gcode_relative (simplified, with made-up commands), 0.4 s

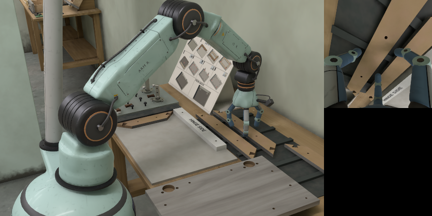R 558 140 24, 0 0 -100, -100 1 0, 85, tips 0 -51 147, 44 25 146, -43 25 146. Base. Camera -208 -932 699, 35 84 -41, 91 -41 -5

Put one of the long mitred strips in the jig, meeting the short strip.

G91 G1 X0.0 Y0.1 Z-9.7
